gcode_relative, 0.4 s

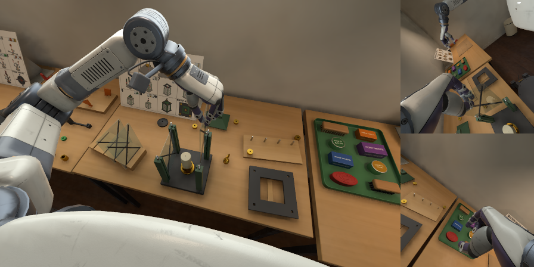R 416 -407 1107, 0 0 -100, 100 -2 0, 22, tips 15 21 124, 15 73 125, 6 43 74, -10 40 66, -21 40 59. L 403 71 1109, 0 -5 -100, -2 100 -5, 0, tips 16 -37 125, 24 -52 126, 6 -52 125, -10 -43 57, -22 -42 52. Base. Head 14 55. Camera 120 17 1454, 56 14 -82, 24 -97 0

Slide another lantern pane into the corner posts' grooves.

T1 G91 G1 X0.0 Y0.0 Z0.0 A0.0 B0.0 C0.0 S22.1
T2 G91 G1 X0.0 Y-0.9 Z2.7 A-0.3 B1.1 C-0.6 S0.0
